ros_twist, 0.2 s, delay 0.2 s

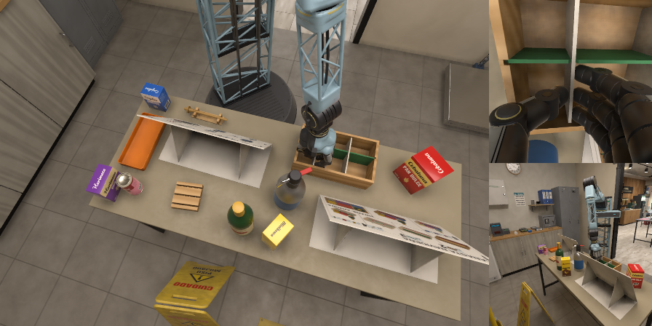R 676 -76 76, 10 10 -99, 70 70 14, 2, tips 0 -14 175, 30 11 178, 0 11 178, -30 11 178. Camera 937 -462 1003, -36 15 -92, 46 89 -4

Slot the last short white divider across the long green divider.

twist: {linear: {x: 0.000, y: 0.000, z: 0.016}, angular: {x: 0.00, y: 0.00, z: 0.00}}
gripper: {position: 0.026}
thumb: {thumb_x: 0.000, thumb_y: -0.041, thumb_z: -0.001}
index: {index_x: 0.000, index_y: 0.035, index_z: -0.003}
middle: {middle_x: 0.000, middle_y: 0.035, middle_z: -0.003}
ring: {ring_x: 0.000, ring_y: 0.042, ring_z: -0.003}
